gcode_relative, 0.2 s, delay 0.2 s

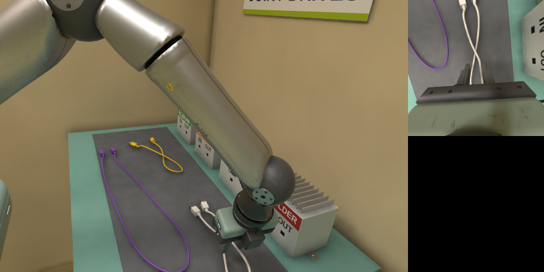R 569 -162 49, 3 34 -94, 100 -9 0, 27. Camera 301 -509 484, 42 81 -41, 90 -43 8

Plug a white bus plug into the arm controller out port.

G91 G1 X1.0 Y5.5 Z6.3
